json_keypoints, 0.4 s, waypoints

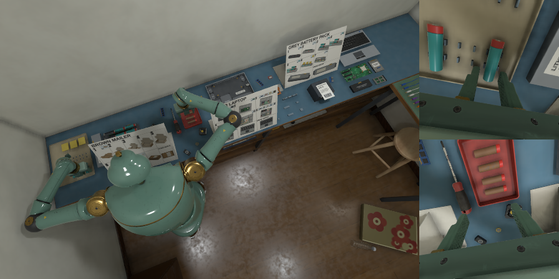R 465 -304 162, 0 0 -100, 0 -100 0, 73. L 372 410 22, 0 0 -100, 2 -100 0, 33. Base. Camera -105 -274 1354, 29 -8 -95, -34 -94 -2
{"right": {"points": [464.6, -303.8, 281.6, 464.7, -257.3, 161.6, 464.6, -350.3, 161.6]}, "left": {"points": [372.2, 410.2, 142.4, 372.6, 383.5, 22.5, 371.7, 436.2, 22.3]}, "base": [0.0, 0.0, 0.000]}

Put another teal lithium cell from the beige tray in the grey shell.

{"right": {"points": [465.0, -303.4, 281.9, 464.4, -256.9, 161.9, 465.6, -350.0, 161.9]}, "left": {"points": [371.2, 410.2, 142.4, 371.7, 385.5, 22.5, 371.4, 434.3, 22.4]}, "base": [0.0, -0.1, 0.000]}
